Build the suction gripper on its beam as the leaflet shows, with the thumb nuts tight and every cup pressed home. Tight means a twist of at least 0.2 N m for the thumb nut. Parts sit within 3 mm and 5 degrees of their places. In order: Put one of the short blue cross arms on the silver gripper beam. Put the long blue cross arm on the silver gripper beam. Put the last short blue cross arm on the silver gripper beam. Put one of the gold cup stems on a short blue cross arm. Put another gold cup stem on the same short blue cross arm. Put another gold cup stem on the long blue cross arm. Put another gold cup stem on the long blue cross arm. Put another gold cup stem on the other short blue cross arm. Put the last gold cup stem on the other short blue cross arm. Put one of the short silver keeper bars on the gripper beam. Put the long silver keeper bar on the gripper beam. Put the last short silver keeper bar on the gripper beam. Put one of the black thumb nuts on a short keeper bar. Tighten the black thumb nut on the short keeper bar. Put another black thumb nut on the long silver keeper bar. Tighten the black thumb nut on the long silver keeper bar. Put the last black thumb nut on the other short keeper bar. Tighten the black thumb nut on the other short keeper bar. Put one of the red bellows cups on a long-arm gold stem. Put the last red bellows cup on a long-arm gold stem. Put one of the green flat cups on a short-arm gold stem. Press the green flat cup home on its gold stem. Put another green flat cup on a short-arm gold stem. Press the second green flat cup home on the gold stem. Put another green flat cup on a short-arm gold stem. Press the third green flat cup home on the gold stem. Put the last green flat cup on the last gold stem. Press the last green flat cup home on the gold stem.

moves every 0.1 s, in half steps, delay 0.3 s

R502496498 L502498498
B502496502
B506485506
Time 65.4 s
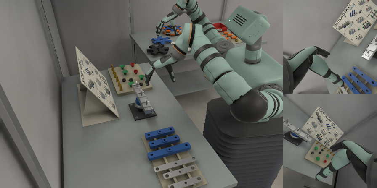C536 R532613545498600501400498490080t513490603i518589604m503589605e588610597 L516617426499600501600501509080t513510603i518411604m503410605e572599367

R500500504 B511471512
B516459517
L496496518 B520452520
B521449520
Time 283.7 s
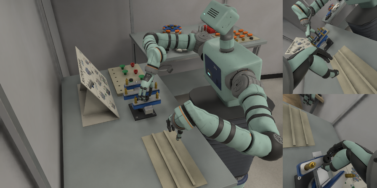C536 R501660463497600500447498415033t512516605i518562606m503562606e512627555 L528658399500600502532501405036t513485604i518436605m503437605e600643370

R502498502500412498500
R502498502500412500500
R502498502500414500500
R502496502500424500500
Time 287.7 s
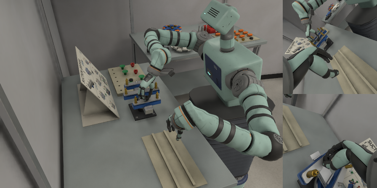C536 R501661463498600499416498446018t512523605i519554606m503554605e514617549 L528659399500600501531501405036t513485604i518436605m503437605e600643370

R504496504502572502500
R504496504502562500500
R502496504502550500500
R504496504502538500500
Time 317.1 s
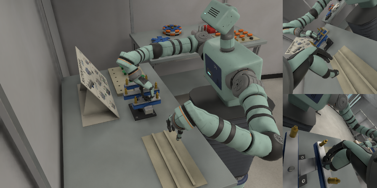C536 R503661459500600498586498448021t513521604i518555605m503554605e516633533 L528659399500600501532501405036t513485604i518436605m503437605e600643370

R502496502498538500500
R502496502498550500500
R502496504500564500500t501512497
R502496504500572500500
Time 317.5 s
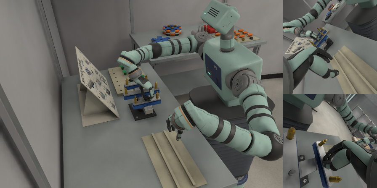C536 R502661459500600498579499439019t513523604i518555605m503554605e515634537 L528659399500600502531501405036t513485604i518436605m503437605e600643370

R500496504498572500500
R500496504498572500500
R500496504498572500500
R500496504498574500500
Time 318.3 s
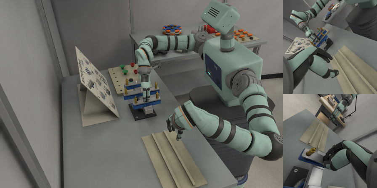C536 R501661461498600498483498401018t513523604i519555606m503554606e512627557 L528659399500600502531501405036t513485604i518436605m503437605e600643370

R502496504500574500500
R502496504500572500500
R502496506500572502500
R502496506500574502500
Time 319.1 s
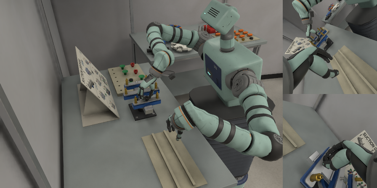C536 R502661464498600500404498471018t513524604i519555606m503554606e520604541 L528659399500600501531501405036t513485604i518436605m503437605e600643370

R504494504502558502500
R504494504500546500500
R504494504500534500500
R504494504502520502500
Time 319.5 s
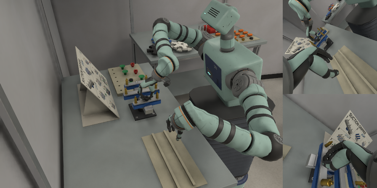C536 R503661464498600501402498517018t514523604i518555606m503554605e526599531 L528659399500600501531501405036t513485604i518436605m503437605e600643370

R504494504502508502500t499511497i500490497m500496499
hold
hold
R504494504500500500500t499506499i499495499m500498499
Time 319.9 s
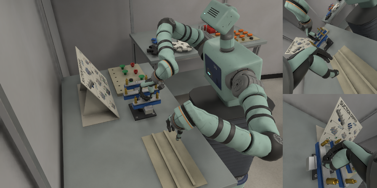C536 R504661464499600502410498543018t515523604i518555605m503554605e532596523 L528659399500600501531501405036t513485604i518436605m503437605e600643370

Rt501500500i499500500m500500499
Rt500499500i499501500m500501500
Rt500498500i500501500m500502500
R502496504t500498500i500501500m500502500
Rt500497500i500502500m500503500
Rt499496500i500505499m500505500
Rm500505500
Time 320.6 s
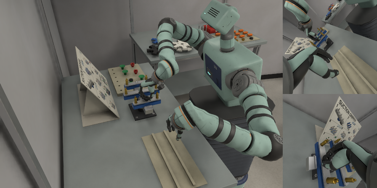C536 R504661464499600502410498543022t515522604i518558606m503556605e532596523 L528659399500600501531501405036t513485604i518436605m503437605e600643370

Rt498497500i500502500
hold
hold
R502498502
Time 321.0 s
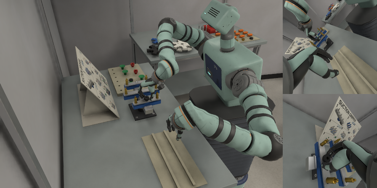C536 R504661464499600502410498543032t513517604i518562605m503562605e532596523 L528659399500600501531501405036t513485604i518436605m503437605e600643370

R502498502500494500500
R502498504500482500500
R502498504500466500500
R502498504500452500500
R500498504500438500500e455532557
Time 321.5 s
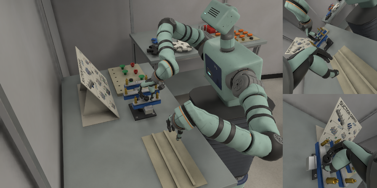C536 R504661464499600502407498538032t513517604i518562605m503562605e531597525 L528659399500600502531501405036t513485604i518436605m503437605e600643370

R500496502500422500500
R502496502498414500500
R502498504498412498500
R502498504500412498500
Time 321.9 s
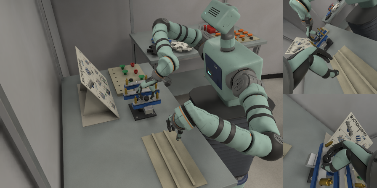C536 R502661464497600502400498491032t513517604i518562605m503562605e522602537 L528658399500600502532501405036t513485604i518436605m503437605e600643370

R500498502500412500500
R500498502498412500500
R500498502498412498500
R502498502500412498500
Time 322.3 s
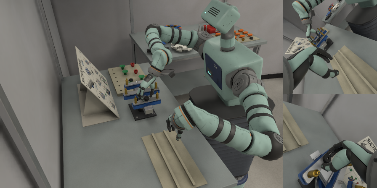C536 R501661463497600501428498431032t513517604i518562605m503562605e514616552 L528659399500600502532501405036t513485604i518436605m503437605e600643370

R502498502500412498500
R502498502498410498500
R502498502498410500500
R502498502500412500500
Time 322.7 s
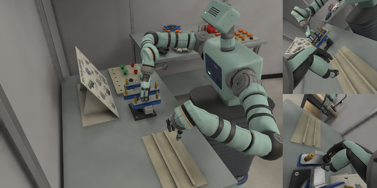C536 R500661461498600499487499401032t513517604i518562605m503562605e512628557 L528658399500600501532501405036t513485604i518436605m503437605e600643370

R502498502500412500500
R502498502500418500500
R502498502500430500500
R504496502500446502500
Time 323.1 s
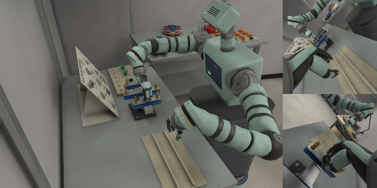C536 R501661460499600498545498411033t513517604i518562605m503562605e512634551 L528659399500600501531501405036t513485604i518436605m503437605e600643370

R504496502502460502500e515496450
R502496504502476502500e511500462
R500498504500490502500
hold
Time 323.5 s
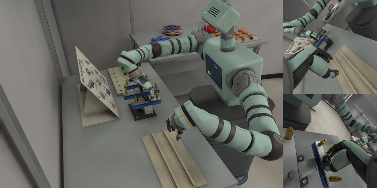C536 R502661459501600497583497445033t513517604i518562605m503562605e516634535 L528659399500600501531501405036t513485604i518436605m503437605e600643370

R504498504
hold
Rt500505500i500495500m500495500
hold
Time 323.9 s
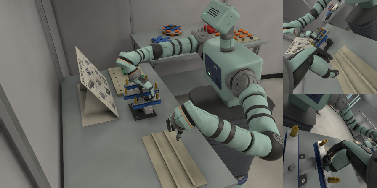C536 R502661459501600497586498449033t513517604i518562605m503562605e516634533 L528658399500600501531501405036t513485604i518436605m503437605e600643370

Rt500505500i500495500m500495500
Rt500504500i500494500m500495500
Rt500501500m500495500
Rt500499500i500499500m500495500
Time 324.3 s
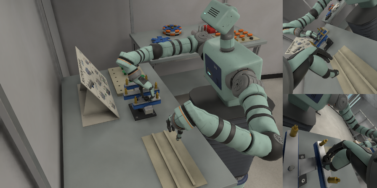C536 R502661459501600497586498449025t513520604i518558605m503558605e516634533 L528659399500600501531501405036t513485604i518436605m503437605e600643370

Rt500501500i499498499m501500500
Rt500507499i499494499m501500500
R502498504500506500500t501512498i499491498m500498499
R502496504500516500500
R502496504500528500500t501511497i500491497m500496498
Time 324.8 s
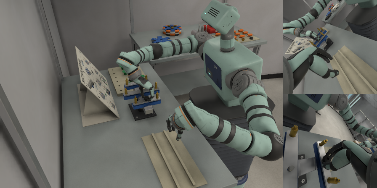C536 R502661459501600497586498449021t513521605i518555606m504554605e516634533 L528659399500600501531501405036t513485604i518436605m503437605e600643370

R502496504500538500500
R502496504500552500500t502511497i499490497
R502496504500564500500t503513496i499490497m500495498
R502496504498570500500t503514496i499489497
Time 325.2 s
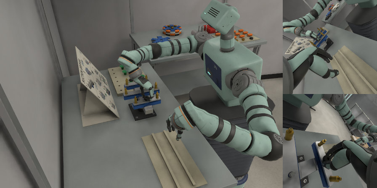C536 R502661459500600498577498436019t512522605i518554606m503554605e515635537 L528659399500600502531501405036t513485604i518436605m503437605e600643370

R502496504498572500500
R502496504498572500500
R502496504498572500500
R502496504498574500500
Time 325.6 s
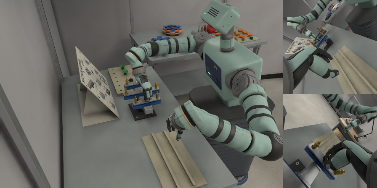C536 R501661460499600498537499407018t512523604i518554606m503554605e512636548 L528659399500600502531501405036t513485604i518436605m503437605e600643370

R502496504500574500500
R502496504500572500500
R502496504498572500500
R502496504498574500500
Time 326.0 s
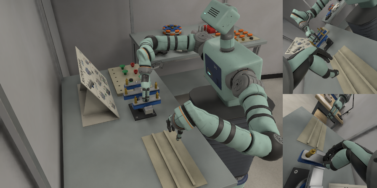C536 R501661461497600499476498403018t512523604i518555606m503554605e512628557 L528659399500600502531501405036t513485604i518436605m503437605e600643370

R502496506500574500500
R502496504500572500500
R502496504500572500500
R502496504502574500500
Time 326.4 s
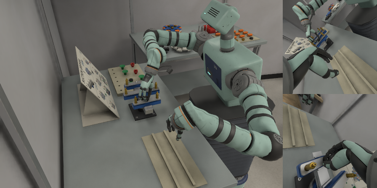C536 R501661463498600499429498430018t513524604i518555606m503554605e514618553 L528659399500600501531501405036t513485604i518436605m503437605e600643370

R502496504502574502500
R502496504502574502500
R502496504500574500500
R502496504500568502500
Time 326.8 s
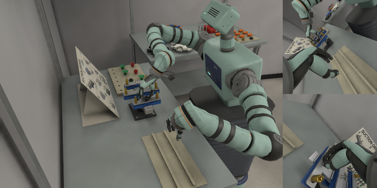C536 R502661464498600501403498478018t514523604i518555606m503554605e519606541 L528659399500600501531501405036t513485604i518436605m503437605e600643370

R504496504502556502500
R502496504500544500500
R502496504500532500500
R502496504500520500500
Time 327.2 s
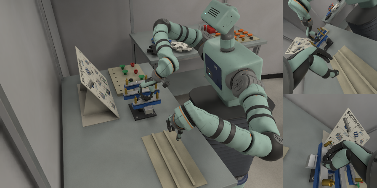C536 R503661464498600502404498528018t514523604i519555606m503553605e528599528 L528659399500600501531501405036t513485604i518436605m503437605e600643370

hold
R502496504500502500500t500513496i499488496m501496499
hold
hold
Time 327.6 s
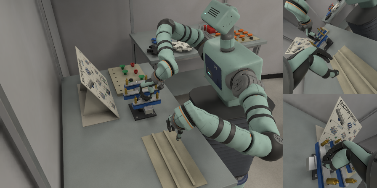C536 R503661464499600502410498543018t514523604i518555606m503553605e531598524 L528659399500600501531501405036t513485604i518436605m503437605e600643370

R504496504t500507498i499494498m500498499
Rt500501500i500501500m499500500
Rt500499500i500501500m500501500
Rt500499500i500501500m500502500
Rt500498500i500502500m500502500
Rt500497500i500502500m500503500
Rt500494500i499508499m500506500
Rt499496500i499506499m500506500
Rt499498500i499503499
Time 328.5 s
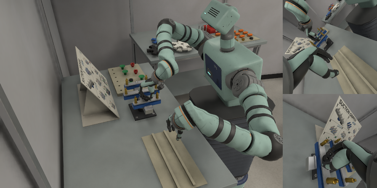C536 R504661464499600502410498543023t514520604i519558606m503556605e531598524 L528659399500600501531501405036t513485604i518436605m503437605e600643370

hold
Ri500499500
hold
R502498504500494502500
R502498502500482502500
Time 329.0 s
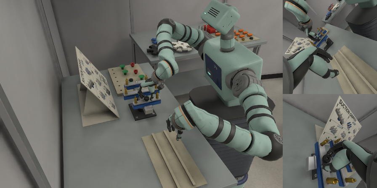C536 R504661464499600502410498543033t513516604i518563605m503562605e531598524 L528659399500600501531501405036t513485604i518436605m503437605e600643370

R502498502500466500500
R502498504500452500500
R502496504500438500500
R502498502500422498500
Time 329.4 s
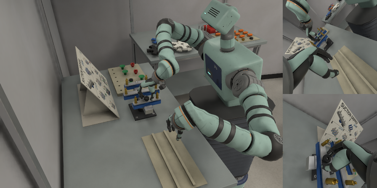C536 R503662464498600502405497530033t513516604i518562605m503562605e528598527 L528659399500600502531501405036t513485604i518436605m503437605e600643370

R500498502500414498500e450564575
R500496504500412500500
R502498504498412500500
R502500504498412500500
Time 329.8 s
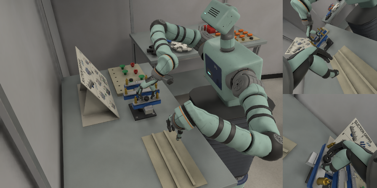C536 R502661464498600502403498475033t513516604i518562605m503562605e519607542 L528658399500600502532501405036t513485604i518436605m503437605e600643370

R502498502500412500500
R500498502500412498500
R500498502500412498500
R502498502498412498500
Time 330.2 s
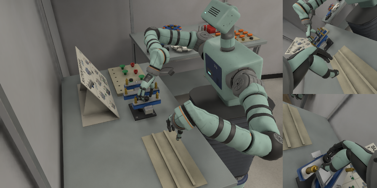C536 R501661463496600500441498420033t513516604i518562605m503562605e513621555 L528659399500600501532501405036t513485604i518436605m503437605e600643370

R502498504498412498500
R502498504500412500500e499546462
R502498502500412500500
R502498500500410500500
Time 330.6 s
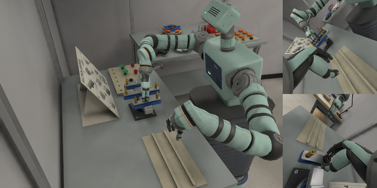C536 R501661461498600498504498400033t513516604i518562605m503562605e512632556 L528659399500600501532501405036t513485604i518436605m503437605e600643370

R502496500500418500500
R504498502500430500500
R504496504500444502500
R502496504502460502500
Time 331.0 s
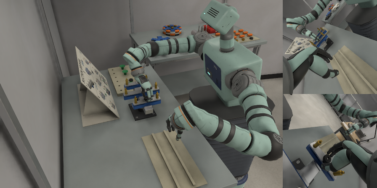C536 R501662460500600497564498423033t513516604i518562605m503562605e513636543 L528659399500600501531501405036t513485604i518436605m503437605e600643370

R500498502502476502500
hold
hold
R504496504500500500500
